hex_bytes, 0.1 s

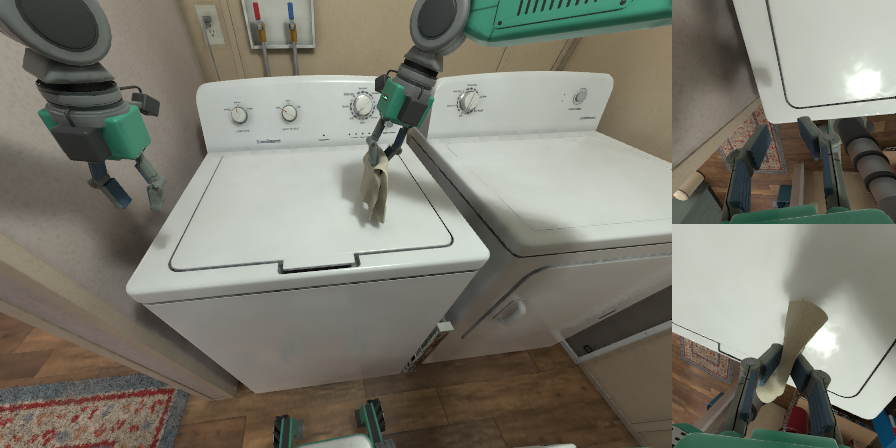R 83 225 414, -30 95 -5, 94 31 15, 5. L -304 216 276, -17 98 -2, 98 18 14, 34. Base. Head -8 44. Camera 1300, 0 70 72, 100 0 0

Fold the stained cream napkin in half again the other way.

7FF8937EC8727FF805F0F80180A7FC800800800B4A800800800800800
